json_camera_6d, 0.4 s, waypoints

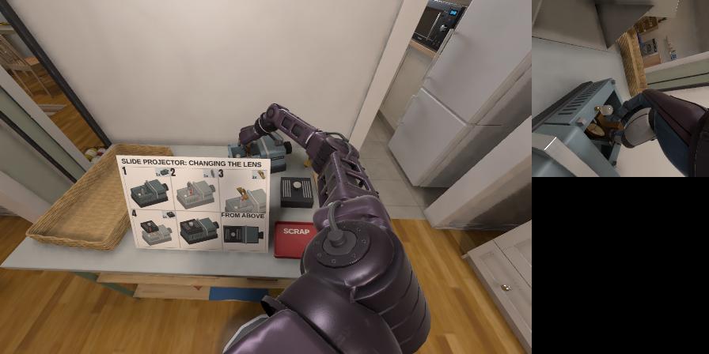R -72 -121 774, -12 28 95, -97 19 -18, 8, tips 13 27 104, 20 48 106, 5 48 105, -8 34 52, -17 33 47. Base. Head -48 47. Camera 611, 0 -67 -74
{"arm": {"position": [-0.072, -0.121, 0.774], "rotation": [0.233, 0.941, -0.246, -0.965, 0.193, -0.175], "gripper": 0.008, "thumb": [0.013, 0.027, 0.104], "index": [0.020, 0.048, 0.106], "middle": [0.005, 0.048, 0.105], "ring": [-0.008, 0.034, 0.052], "little": [-0.017, 0.033, 0.047]}, "base": [0.000, 0.000, 0.000], "head": [-0.835, 0.828]}

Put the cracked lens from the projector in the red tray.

{"arm": {"position": [-0.072, -0.129, 0.766], "rotation": [0.233, 0.941, -0.246, -0.965, 0.193, -0.175], "gripper": 0.000, "thumb": [0.014, 0.039, 0.101], "index": [0.018, 0.042, 0.104], "middle": [0.004, 0.042, 0.102], "ring": [-0.008, 0.033, 0.049], "little": [-0.017, 0.033, 0.044]}, "base": [0.000, 0.000, 0.000], "head": [-0.835, 0.828]}
